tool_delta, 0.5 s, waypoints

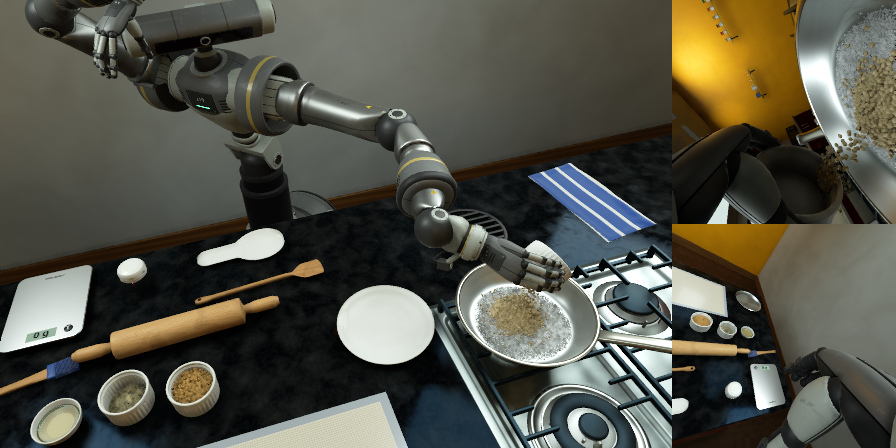R -433 349 931, 0 100 0, -49 0 -87, 81, tips 13 -10 103, 18 89 104, 3 89 105, -11 90 102, -24 88 86. L 327 633 589, 93 31 21, -25 9 96, 81, tips 14 13 102, 18 -83 104, 4 -81 106, -10 -77 103, -23 -73 92. Camera 809, -4 65 76, 100 6 0

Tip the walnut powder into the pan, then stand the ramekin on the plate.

R500500500 L499499498500496500486t495478503i499526501m500524497r500502500l500500500
